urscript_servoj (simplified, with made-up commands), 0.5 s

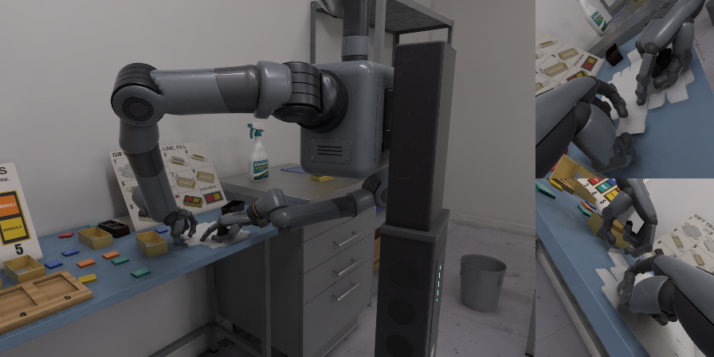R joints -6 15 -53 101 -37 -38 51, 450 42 786, 34 13 -93, 85 37 36, 0, tips 35 77 94, 30 111 121, 6 41 64, -13 37 60. L joints 79 62 -126 100 38 17 33, 522 131 819, 6 -18 -98, -31 93 -19, 11, tips 17 -27 108, 26 -66 109, 6 -44 75, -13 -40 67. Torso joints 688. Base. Camera -266 852 1229, 54 -81 -21, -83 -55 -2
right: servoj([-0.1081, 0.2671, -0.9213, 1.7656, -0.6526, -0.6708, 0.8814])
right: rq_move(255)
right: set_thumb([0.035, 0.077, 0.094])
right: set_index([0.030, 0.111, 0.121])
right: set_middle([0.006, 0.041, 0.064])
right: set_ring([-0.013, 0.037, 0.060])
left: servoj([1.3850, 1.0833, -2.1973, 1.7476, 0.6643, 0.3028, 0.5771])
left: rq_move(226)
left: set_thumb([0.017, -0.027, 0.108])
left: set_index([0.026, -0.066, 0.109])
left: set_middle([0.006, -0.044, 0.075])
left: set_ring([-0.013, -0.040, 0.067])
set_torso([0.688])
set_base([0.000, 0.000, 0.0000])

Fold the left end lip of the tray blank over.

right: servoj([-0.1023, 0.2670, -0.9239, 1.7615, -0.6400, -0.6806, 0.8740])
right: set_thumb([0.035, 0.078, 0.095])
right: set_index([0.029, 0.106, 0.122])
right: set_ring([-0.013, 0.037, 0.059])
left: servoj([1.3485, 1.0668, -2.1786, 1.7215, 0.6696, 0.3029, 0.5586])
left: rq_move(222)
left: set_thumb([0.017, -0.026, 0.108])
left: set_index([0.025, -0.067, 0.109])
set_base([0.000, 0.000, -0.0003])
